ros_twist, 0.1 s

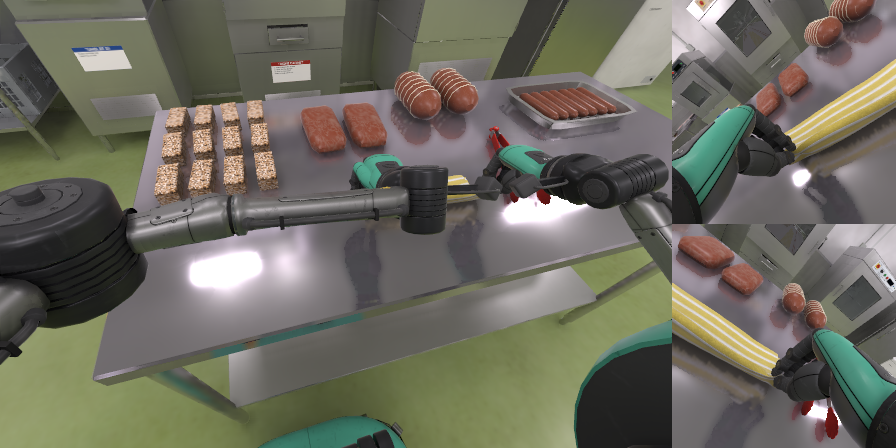R 457 -433 54, 30 -3 -95, 95 -10 30, 0, tips 15 41 125, 23 50 125, 4 51 125, -13 47 122, -27 49 110. L 482 -214 53, 30 -3 -95, -95 10 -30, 0, tips 15 -41 125, 23 -52 126, 4 -51 125, -13 -47 122, -28 -49 110. Camera 140 -22 426, 61 -20 -77, -27 -96 4

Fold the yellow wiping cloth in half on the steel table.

right_twist: {linear: {x: -0.066, y: -0.001, z: -0.088}, angular: {x: -0.03, y: -0.06, z: 0.04}}
right_gripper: {position: 0.000}
right_thumb: {thumb_x: 0.000, thumb_y: 0.000, thumb_z: 0.000}
right_index: {index_x: 0.000, index_y: 0.000, index_z: 0.000}
right_middle: {middle_x: 0.000, middle_y: 0.000, middle_z: 0.000}
right_ring: {ring_x: 0.000, ring_y: 0.000, ring_z: 0.000}
right_little: {little_x: 0.000, little_y: 0.000, little_z: 0.000}
left_twist: {linear: {x: -0.061, y: 0.016, z: -0.084}, angular: {x: 0.00, y: -0.08, z: 0.00}}
left_gripper: {position: 0.000}
left_thumb: {thumb_x: 0.000, thumb_y: 0.000, thumb_z: 0.000}
left_index: {index_x: 0.000, index_y: 0.000, index_z: 0.000}
left_middle: {middle_x: 0.000, middle_y: 0.000, middle_z: 0.000}
left_ring: {ring_x: 0.000, ring_y: 0.000, ring_z: 0.000}
left_little: {little_x: 0.000, little_y: 0.000, little_z: 0.000}
